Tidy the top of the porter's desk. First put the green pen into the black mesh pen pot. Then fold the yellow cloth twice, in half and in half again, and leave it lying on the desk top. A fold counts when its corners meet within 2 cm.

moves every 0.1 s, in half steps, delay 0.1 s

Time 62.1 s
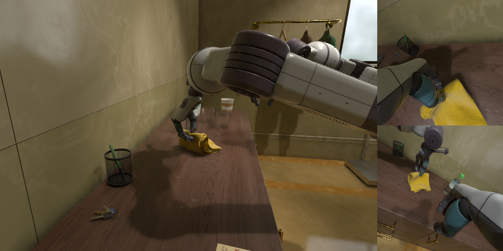C516 R584549512500600500403500525030t521533653i530583655m506583654e712519556 L498580481529594520577465553003t522458653i530433654m505436654e533508373

L445534461513498481500
L446526465513498483500
L454518469512500485500
L461514473511500488500i499517493
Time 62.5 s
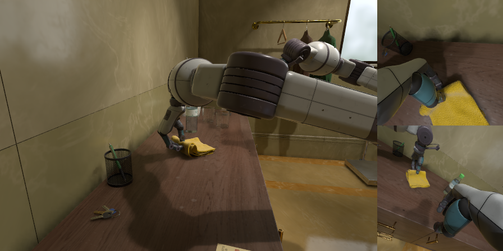C516 R584549512500600500403500525030t521533653i530583655m506583654e712519556 L488586475540588527572452550003t522458653i530433654m505436654e532515367

L468512479508500491500
L475508483506500492500
L486506490
L494502496502498499500i499517493
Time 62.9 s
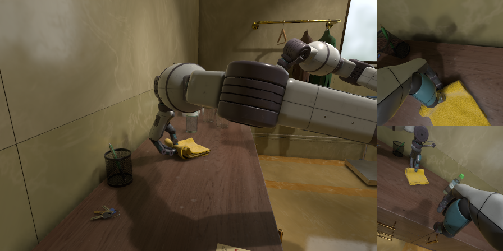C516 R584549512500600500403500525030t521533653i530583655m506583654e712519556 L482588470546583531568444547003t522458654i530434654m505436654e531519364

L500500500m501509496
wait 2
Li500517493m501509496
Lt503472490i500514494m501507497
Lt501487495i500501498m500496499
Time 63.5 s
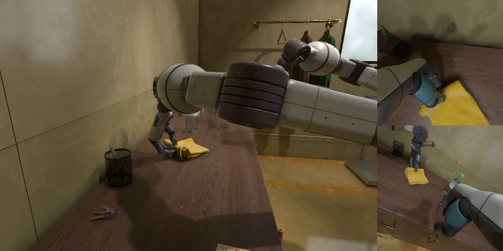C516 R584549512500600500403500525030t521533653i530583655m506583654e712519556 L482588470546583532568444547003t522458654i530434654m505436654e531519363

Lt500504499i499487500m500488500
Lt499510500i499484501m500481501
Lt500513500i500483500m501483500
Li500490500m501488500
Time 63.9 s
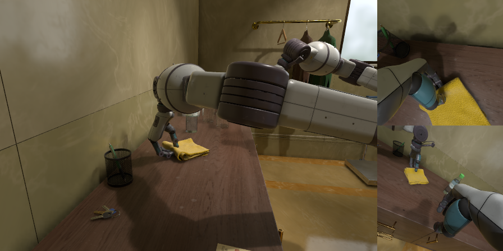C516 R584549512500600500403500525030t521533653i530583655m506583654e712519556 L482588470546583532568444547023t521464653i530420655m505421655e531519363

Lt500503500i500497500m500496500
hold
L494490496497502503500t500502500i500498500m500498500
L484470489491502511500t500505500i500495500m500495500
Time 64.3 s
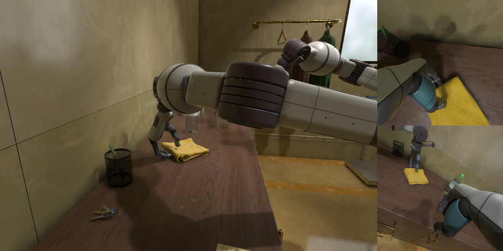C516 R584549512500600500403500525030t521533653i530583655m506583654e712519556 L482587470545584531569445547035t521470653i530414655m506414654e531519364

L477450487488506521500
L482438489489512525500
L489436493489520525500
L498440494491524524500
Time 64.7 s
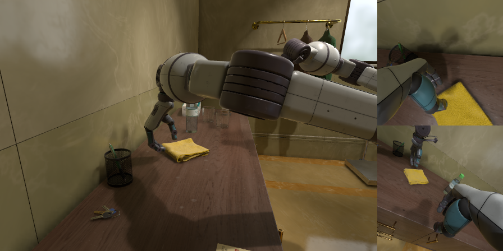C516 R584549512500600500403500525030t521533653i530583655m506583654e712519556 L478578467535591523578458546044t521474653i530410655m506409655e532514363

L508452493492526521500
L523470488492526521500e506500466
L537484484492526521500
L546494479492526521500
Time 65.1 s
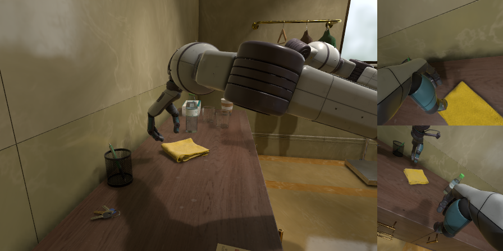C516 R584549512500600500403500525030t521533653i530583655m506583654e712519556 L480569465523597512591475532045t521474653i530409655m506409655e534511359

L547496476494526521500
L545498477494524519500
L542500480495522516500
L537500484494520515500
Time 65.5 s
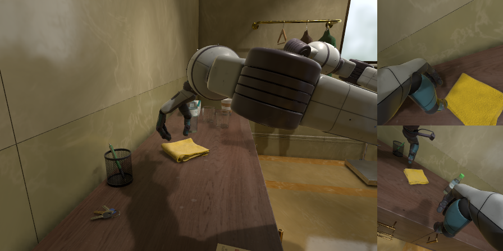C516 R584549512500600500403500525030t521533653i530583655m506583654e712519556 L489568460509600504598491516045t521474653i530409655m506409655e536514349

L528500484496516512500
L523500488497512509500
L516500492497508505500
hold
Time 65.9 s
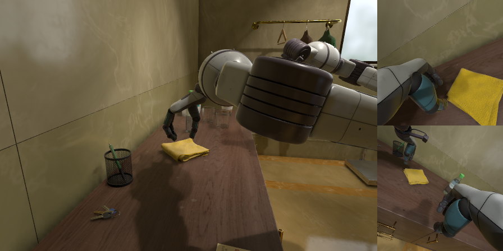C516 R584549512500600500403500525030t521533653i530583655m506583654e712519556 L495568456500600500600500505045t521474653i530409655m506409655e537517342

hold
hold
L500502500500500500500
L504502501
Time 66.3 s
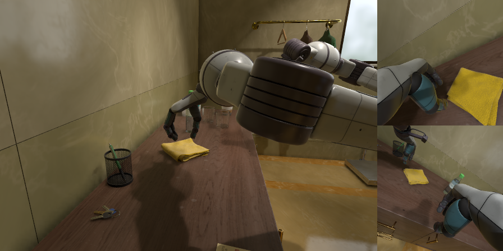C516 R584549512500600500403500525030t521533653i530583655m506583654e712519556 L495568456500600500600500504045t521474653i530409655m506409655e537517342

L529512505
L559524512
L582534519
L592538522
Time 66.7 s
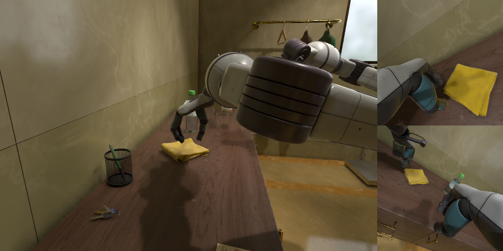C516 R584549512500600500403500525030t521533653i530583655m506583654e712519556 L505573459499600500600501504045t521474653i530409655m506409655e537516343

L594538522e494488527
L589538521499500498500e492490534
L571542518
L552546517
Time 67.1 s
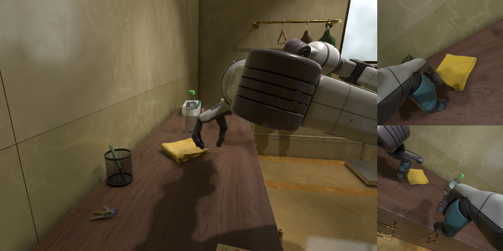C516 R584549512500600500403500525030t521533653i530583655m506583654e712519556 L522580463499600500600501504045t521474653i530409655m506409655e536514348

L527544512
L510538511
L499522511
L498506513
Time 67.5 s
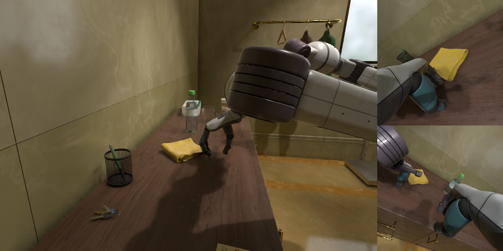C516 R584549512500600500403500525030t521533653i530583655m506583654e712519556 L527589466499600500600501504045t521474653i530409655m506409655e534513355

L499498515
L499498517
L499500515
L499500515
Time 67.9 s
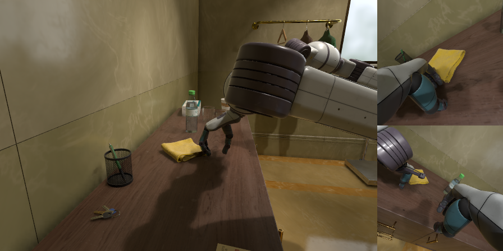C516 R584549512500600500403500525030t521533653i530583655m506583654e712519556 L527589469500600500600500504045t521474653i530409655m506409655e534512358

hold
hold
hold
L503500497
